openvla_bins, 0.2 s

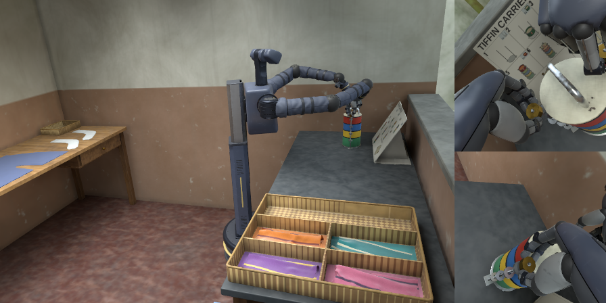R 769 -230 2252, 7 94 34, -32 -30 90, 17, tips 15 30 124, 25 61 125, 6 63 124, -10 43 56, -22 42 51. L 825 -279 2373, 8 93 35, -85 -11 51, 16, tips 17 -32 124, 23 -65 125, 6 -61 124, -10 -40 62, -21 -39 57. Base. Camera 1630, -8 -94 -34

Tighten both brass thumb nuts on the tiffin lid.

128 128 128 128 128 128 5 128 129 128 128 128 128 128 128 128 128 128 128 128 128 128 128 128 127 132 170 143 3 127 134 132 128 126 129 128 125 129 128 128 127 128 128 127 128 128 128
